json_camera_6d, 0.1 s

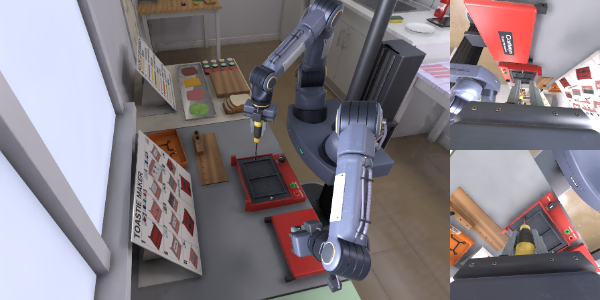R 126 -72 1061, 1 71 70, 93 25 -27, 29. L 203 219 762, -13 4 99, -98 14 -14, 18. Base. Camera 1691, -1 -73 -69
{"right": {"position": [0.126, -0.072, 1.061], "rotation": [0.367, -0.654, 0.661, 0.930, 0.251, -0.268], "gripper": 0.029}, "left": {"position": [0.203, 0.219, 0.762], "rotation": [0.148, 0.989, -0.022, -0.980, 0.144, -0.138], "gripper": 0.018}, "base": [0.000, 0.000, 0.000]}

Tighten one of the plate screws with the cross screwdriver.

{"right": {"position": [0.125, -0.074, 1.061], "rotation": [0.334, -0.661, 0.672, 0.943, 0.222, -0.250], "gripper": 0.000}, "left": {"position": [0.203, 0.219, 0.762], "rotation": [0.148, 0.989, -0.023, -0.980, 0.144, -0.138], "gripper": 0.018}, "base": [0.000, 0.000, 0.000]}
